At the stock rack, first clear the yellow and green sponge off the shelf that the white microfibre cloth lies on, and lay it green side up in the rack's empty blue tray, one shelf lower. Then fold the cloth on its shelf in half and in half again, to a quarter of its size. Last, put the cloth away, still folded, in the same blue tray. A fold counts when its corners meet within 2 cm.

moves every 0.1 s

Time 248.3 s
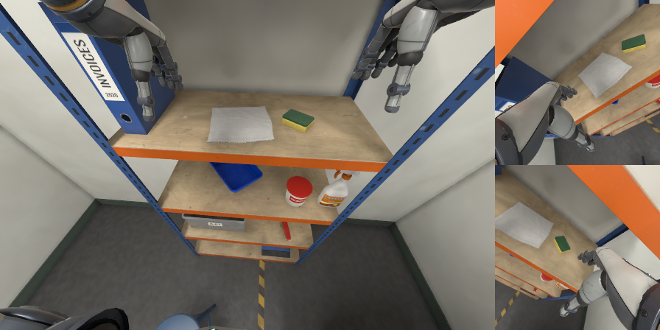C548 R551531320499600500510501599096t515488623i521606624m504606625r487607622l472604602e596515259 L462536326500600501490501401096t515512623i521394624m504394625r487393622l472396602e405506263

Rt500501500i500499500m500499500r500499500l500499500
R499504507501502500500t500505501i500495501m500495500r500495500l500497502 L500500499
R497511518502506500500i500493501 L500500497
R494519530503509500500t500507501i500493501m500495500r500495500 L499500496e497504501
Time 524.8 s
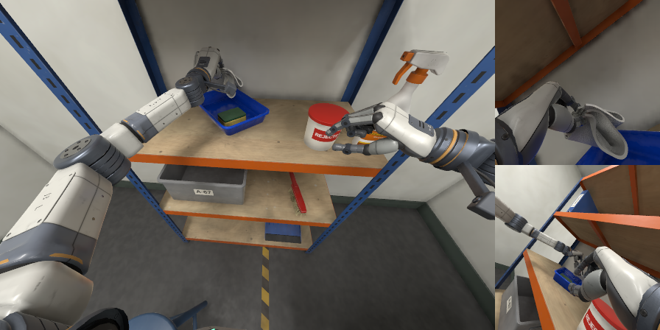C548 R544558318436564543447423535010t515529624i515564625m506543574r490540566l479539559e610533230 L474555414515553583490585448001t515468626i519448626m507455563r490457556l478458551e430560305

L501510506503498500500
hold
L500499500
hold
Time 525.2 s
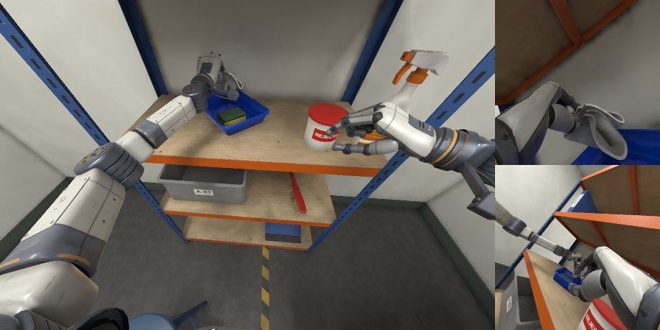C548 R545558318436564543447423535010t515529624i515564625m506543574r490540566l479539559e610533230 L475558417513550585492587451001t515467626i519448626m507455563r490457556l478458551e433563306

hold
L500500500
hold
hold
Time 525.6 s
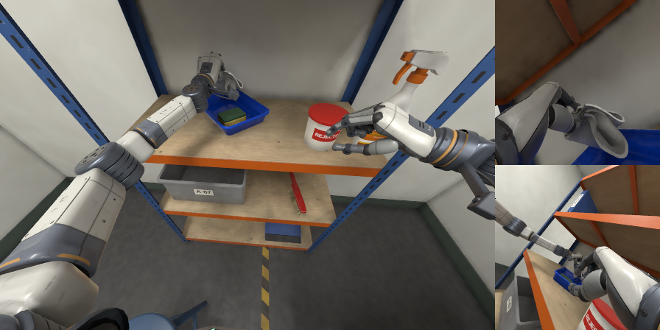C548 R544558318436564543447423535010t515529624i515564625m506543574r490540566l479539559e610533230 L475558417513550586492587451001t515467626i519448626m507455563r490457556l478458551e434563306

hold
hold
hold
hold
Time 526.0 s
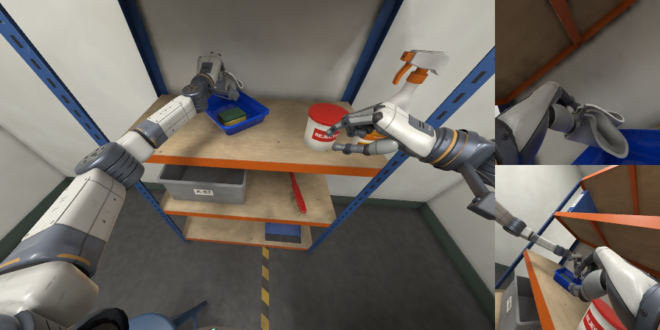C548 R544558318436564543447423535010t515529624i515564625m506543574r490540566l479539559e610533230 L475558417513550586492587451001t515467626i519448626m507455563r490457556l478458551e434563306

hold
hold
hold
hold
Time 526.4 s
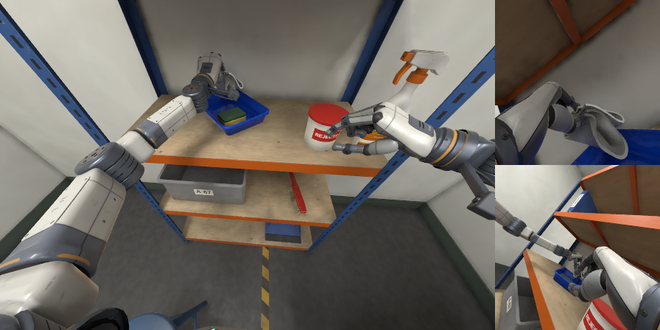C548 R544558318436564543447423535010t515529624i515564625m506543574r490540566l479539559e610533230 L475558417513550586492587451001t515467626i519448626m507455563r490457556l478458551e434563306

hold
hold
hold
hold
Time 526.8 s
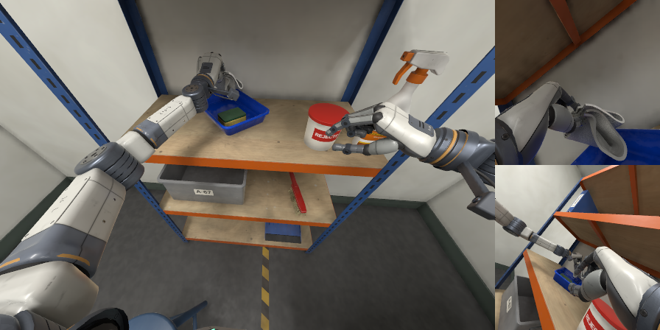C548 R544558318436564543447423535010t515529624i515564625m506543574r490540566l479539559e610533230 L475558417513550586492587451001t515467626i519448626m507455563r490457556l478458551e434563306

hold
hold
L501506504501500499500
L502511508502500499500
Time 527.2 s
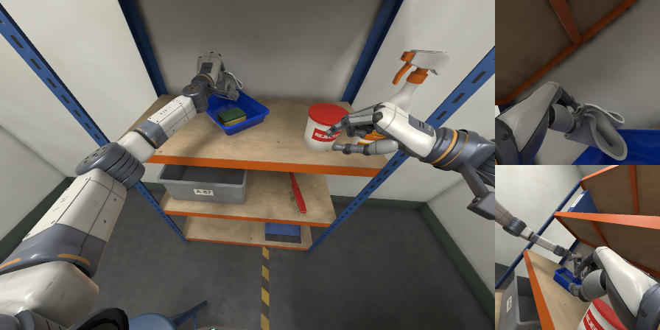C548 R544558318436564543447423535010t515529624i515564625m506543574r490540566l479539559e610534230 L475559418514549586493587451001t515467626i519448626m507455563r490457556l478458551e435564306

L503515509503500500500
L503514507e516510501
L501513501500500500500
L499510495498500500500
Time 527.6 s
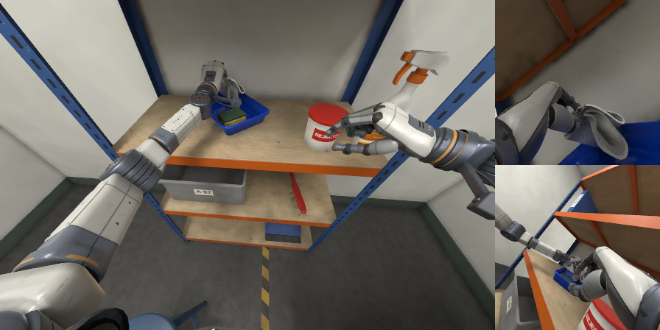C548 R544558318436564543447423535010t515529624i515564625m506543574r490540566l479539559e610534230 L476565420514548587492588453001t515467626i519448626m507455563r490457556l478458551e440568306

L498509491497500500500
L499509490496500501500
L498508490496500501500
L497507490495500501500
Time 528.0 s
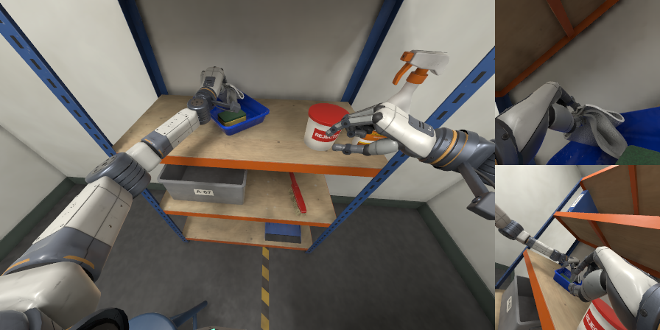C548 R545558318436564543447423535010t515529624i515564625m506543574r490540566l479539559e610534230 L475569416513552584492585448001t515467626i519448626m507455563r490457556l478458551e434569304

L497508490495500501500
L497508490494500501500
L498508490494500501500
L497506491495500501500
